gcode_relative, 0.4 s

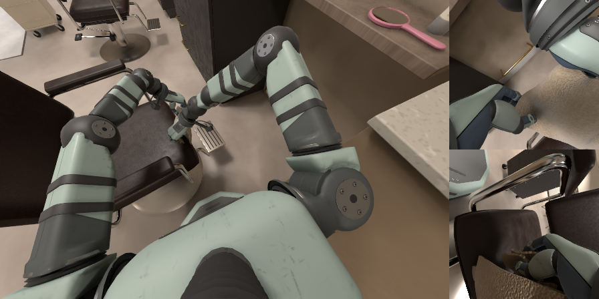R 499 15 58, 36 14 -92, -34 94 1, 3, tips 14 34 103, 19 50 106, 3 51 105, -11 45 102. L 599 -33 89, -10 14 -98, -9 98 15, 9, tips 13 -28 104, 19 -50 105, 4 -50 104, -11 -47 103. Camera 110 -27 632, 39 -19 -90, -43 -90 0

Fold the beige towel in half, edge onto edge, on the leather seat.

T1 G91 G1 X-0.3 Y37.1 Z-17.7 A0.0 B0.0 C0.0 S0.0
T2 G91 G1 X-0.4 Y35.0 Z-23.6 A1.7 B-0.1 C0.0 S0.5
